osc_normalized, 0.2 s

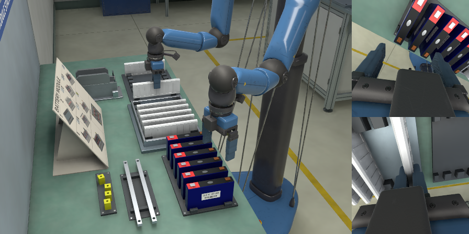R 405 -250 96, 0 -1 -100, -35 -94 1, 14. L 574 359 198, 0 0 -100, 0 -100 0, 94. Base. Camera 1218 1067 895, -48 -70 -53, -82 57 0

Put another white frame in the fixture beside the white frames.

[0.099, 0.239, 0.001, 0.000, 0.000, 0.000, 0.86, 0.000, 0.000, 0.000, 0.000, 0.000, 0.000, -1.00, 0.000, 0.000, 0.000]
